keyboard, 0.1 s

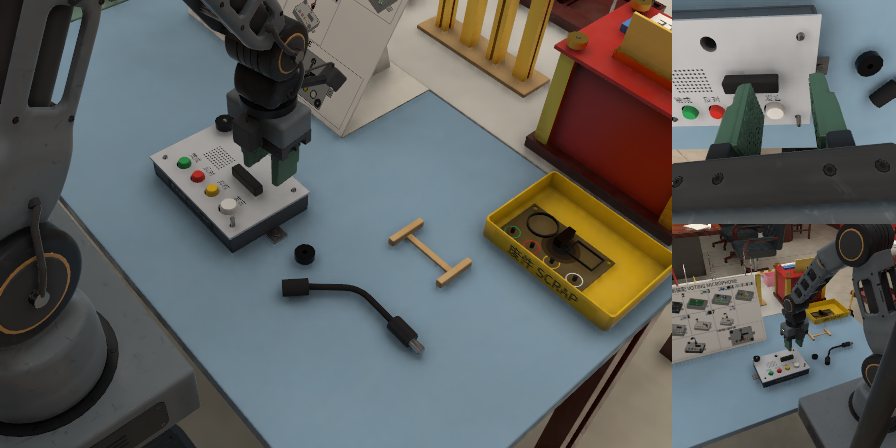R -56 692 712, 0 100 1, 76 1 -65, 40. Base. Camera 787, 3 75 66, 100 -4 0

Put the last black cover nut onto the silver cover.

> d8 f2 s14 q9
